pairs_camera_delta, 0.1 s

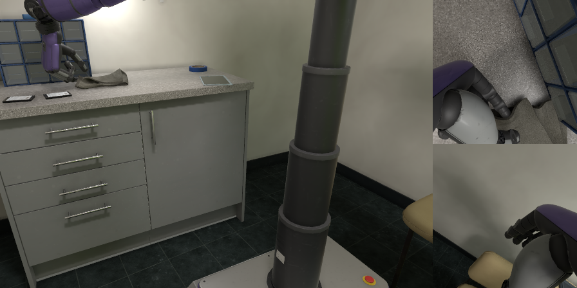R 845 -572 1108, 0 92 39, 89 -18 43, 168, tips 26 -19 216, 37 182 218, 7 183 219, -22 184 213, -49 181 180. L -663 -342 1485, 48 33 81, 55 -83 1, 14, tips 26 -53 217, 27 -111 219, 11 -76 130, -17 -70 116, -37 -68 104. Camera 1231, 0 -92 -39

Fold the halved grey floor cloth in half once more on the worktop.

R: position x=+0 y=+0 z=+0 | L: position x=+2 y=-5 z=+6 rotation rx=-0.1 ry=+0.0 rz=+0.0 grip=+1 thumb thumb_x=+0 thumb_y=+0 thumb_z=+0 index index_x=+0 index_y=+0 index_z=+0 middle middle_x=+0 middle_y=+0 middle_z=+0 ring ring_x=+0 ring_y=+0 ring_z=+0 little little_x=+1 little_y=+0 little_z=+0
